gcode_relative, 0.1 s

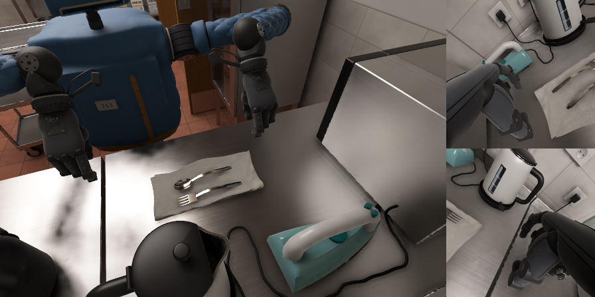R 495 -67 153, 0 0 -100, 100 0 0, 28, tips 17 16 108, 27 77 109, 6 44 75, -13 40 67. L 493 334 153, 0 0 -100, -100 0 0, 29, tips 17 -15 108, 27 -77 109, 6 -44 75, -13 -40 66. Camera 903 107 553, -65 23 -72, 34 94 -1

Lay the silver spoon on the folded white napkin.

M2
